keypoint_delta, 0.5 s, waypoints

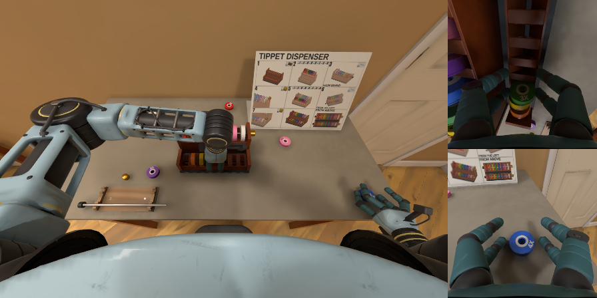R 502 506 140, 17 38 91, 98 0 -18, 58, tips 19 -37 131, 19 37 131, -19 37 131, -19 -37 131. L -36 477 255, -10 98 18, 4 18 -98, 40, tips 19 28 131, 19 -28 131, -19 -28 131, -19 28 131. Base. Head 0 58. Camera 540, 0 85 53, 100 0 0

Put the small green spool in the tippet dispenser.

R500500500496499501505501499t500500500i500501500r500499500 L492499498521501496520500505t500500500i500500500m500505499r500496500 B500500500
